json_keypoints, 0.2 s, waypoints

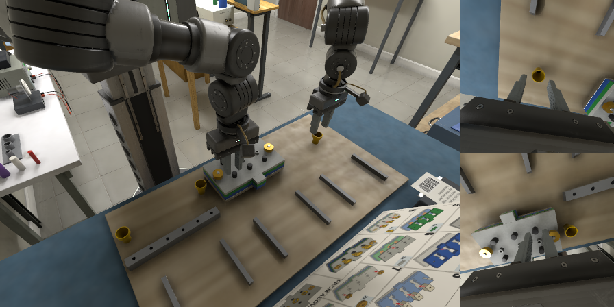R 499 -25 90, 0 0 -100, -20 -98 0, 22. L 549 292 72, 0 0 -100, -13 -99 0, 42. Camera 799 -312 554, -52 48 -71, 68 73 -1
{"right": {"points": [498.9, -24.9, 210.0, 503.3, -4.8, 90.0, 495.0, -45.5, 90.1]}, "left": {"points": [549.6, 291.3, 191.7, 545.1, 260.7, 71.6, 553.1, 322.5, 71.8]}}

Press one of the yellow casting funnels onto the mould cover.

{"right": {"points": [485.4, -47.0, 228.4, 500.1, -20.3, 108.4, 470.8, -74.5, 108.5]}, "left": {"points": [549.3, 290.7, 192.0, 544.9, 260.2, 71.9, 552.9, 322.1, 72.1]}}
